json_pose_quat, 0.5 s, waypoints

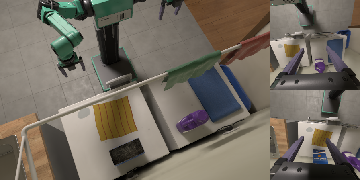R 458 -341 1318, 0 0 -100, 0 100 0, 80. L 386 198 1423, 0 0 -100, 0 100 0, 80. Camera 948 -281 2245, -29 18 -94, 40 92 6
{"right": {"position": [0.458, -0.341, 1.318], "rotation": [0.000, 0.000, -1.000, 0.000], "gripper": 0.080}, "left": {"position": [0.386, 0.198, 1.423], "rotation": [0.000, 0.000, -1.000, 0.000], "gripper": 0.080}}

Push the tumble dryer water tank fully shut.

{"right": {"position": [0.450, -0.358, 1.313], "rotation": [0.004, -0.005, -1.000, 0.003]}, "left": {"position": [0.386, 0.198, 1.422]}}
